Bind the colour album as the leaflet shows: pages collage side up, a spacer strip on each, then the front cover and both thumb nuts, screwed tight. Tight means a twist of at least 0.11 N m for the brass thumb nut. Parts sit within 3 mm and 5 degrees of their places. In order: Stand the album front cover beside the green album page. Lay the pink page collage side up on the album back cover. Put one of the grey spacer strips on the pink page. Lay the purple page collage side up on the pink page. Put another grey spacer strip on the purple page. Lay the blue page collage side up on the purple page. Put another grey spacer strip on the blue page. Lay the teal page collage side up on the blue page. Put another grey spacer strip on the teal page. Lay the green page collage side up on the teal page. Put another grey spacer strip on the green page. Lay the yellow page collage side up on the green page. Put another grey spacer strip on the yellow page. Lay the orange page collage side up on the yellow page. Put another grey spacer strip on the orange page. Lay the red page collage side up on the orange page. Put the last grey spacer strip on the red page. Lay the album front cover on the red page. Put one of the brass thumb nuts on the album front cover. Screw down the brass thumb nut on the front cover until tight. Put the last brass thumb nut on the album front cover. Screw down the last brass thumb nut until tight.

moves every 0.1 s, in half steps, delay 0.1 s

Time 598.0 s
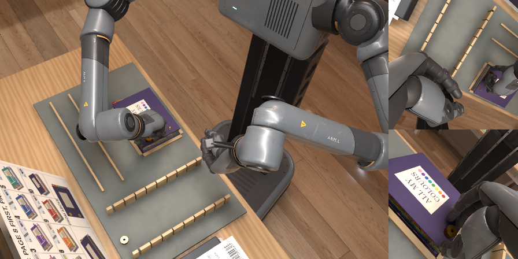C556 R481761418502600502566497575031t517523623i526571624m506571624r487540567e454693476 L519711386470536588505408539005t517464624i524442624m506442624r486442621e623693371

hold
hold
hold
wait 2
Rt500501500i500499500m500498500
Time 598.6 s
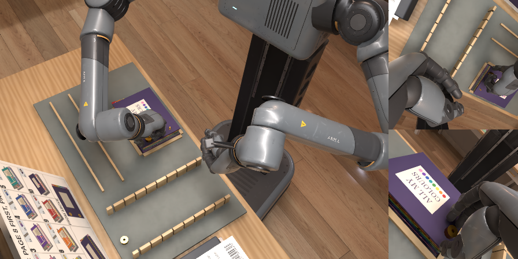C556 R481761418502600502566497575031t516523623i526571624m506571624r487540567e454693477 L519711386470536588505408539005t517464624i524442624m506442624r486442621e623693371

Rt500504500i500496500m500495500
hold
Ri500496500m500495500
Rt500503500i500496500m500495500
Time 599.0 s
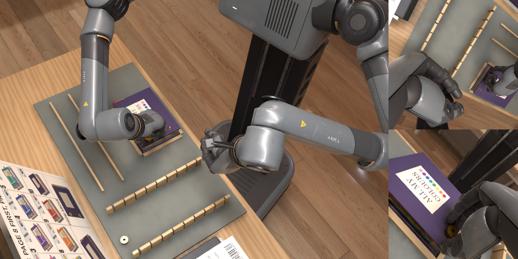C556 R481761418502600502566497575024t516526623i525567624m506566624r487540567e454693477 L519711386470536588505408539005t517464624i524442624m506442624r486442621e623693371

Rt500503500i500496500m500495500
Rt500503500i500496500m500495500
Rt500504500i500496500m500495500
Ri500496500m500495500
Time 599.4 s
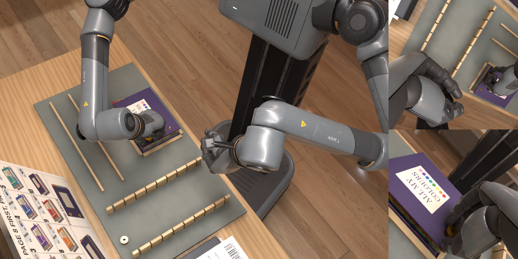C556 R481761418502600502566497575016t516529623i525563625m506560625r487540567e454693477 L519711386470536588505408539005t517464624i524442624m506442624r486442621e623693371

Rt500504500i500495500m500499500
Rt500504500i500495500
Rt500504500i500495500
Rt500504500i500500499
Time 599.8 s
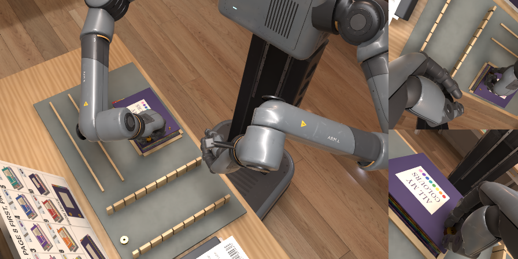C556 R481761418502600502566497575009t516533623i524557625m506559625r487540567e454693477 L519711386470536588505408539005t517464624i524442624m506442624r486442621e623693371

Rt501509497i500495498m500494497r500500499
Rt503522491i499488495m500486494r500500497
R500502500t504527488i499485494m500483492
Rt503525489r500500497
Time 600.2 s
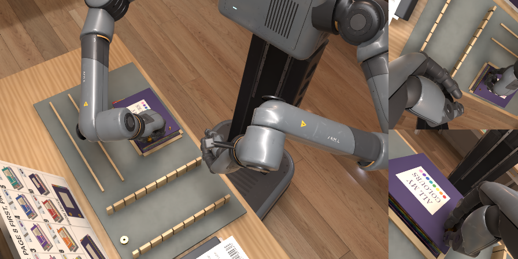C556 R481761418502600502566497575000t519540621i524552623m506558625r487540565e454693477 L519711386470536588505408539005t517464624i524442624m506442624r486442621e623693371

R503500499r500500497
Rt502523488i499490495m500481490r500500497
Rt502525487r500500497
Ri499489495r500500497
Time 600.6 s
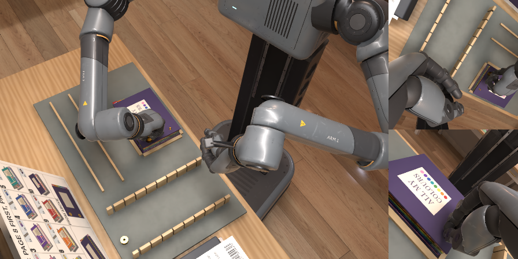C556 R480761418501600502566497575000t519541621i524550622m506559625r487540561e453693477 L519711386470536588505408539005t517464624i524442624m506442624r486442621e623693371

hold
Rr500501497
Rt503526487i499489495m500480490
hold
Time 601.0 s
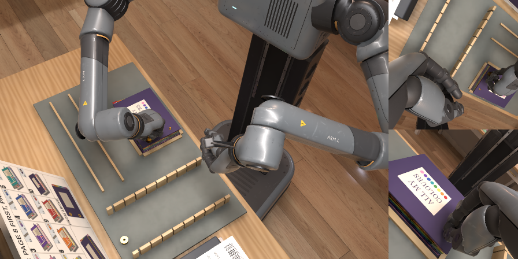C556 R480761418501600502566497575000t519541621i524549622m506559625r487541557e453693477 L519711386470536588505408539005t517464624i524442624m506442624r486442621e623693371

Rr500501499
hold
R504504498501504498500
R504504498501508498500
R504504498498516499500
R504504498498522499500
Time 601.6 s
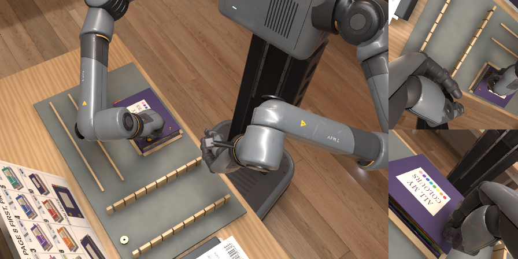C556 R480760418502600503568497573000t519542621i524549622m506559626r487542557e453693477 L519711386470536588505408539005t517464624i524442624m506442624r486442621e623693371

R506504497501524498500
R505504496501524498500i499489495m500478489r500501500
R505504496500524500500
R506504497498524499500
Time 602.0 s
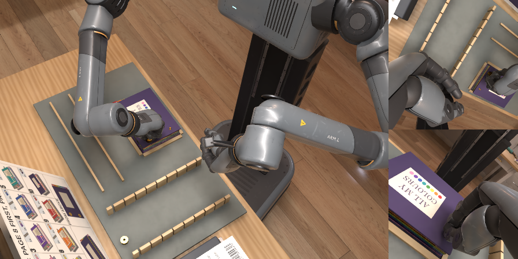C556 R480760418502600503580497560000t517542621i524547622m506560627r486543557e452694482 L519711387470536588505408540005t517464624i524442624m506442624r486442621e623693371

R506506497498518499500
R505508496501514498500t506525488m500476487
hold
hold
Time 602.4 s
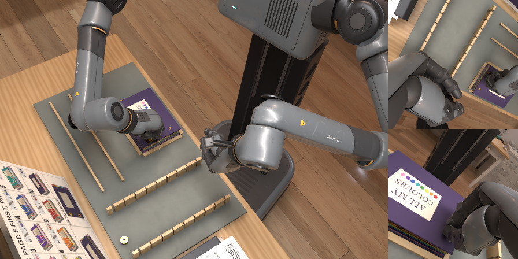C556 R480760419502600502587497549000t515544621i523544621m506561627r486543557e452695484 L519711387470536588505408540005t517464624i524442624m506442624r486442621e623693371

Ri499493496m500474486
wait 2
R506508497498506499500
R506508497498510499500
R507508495501516498500
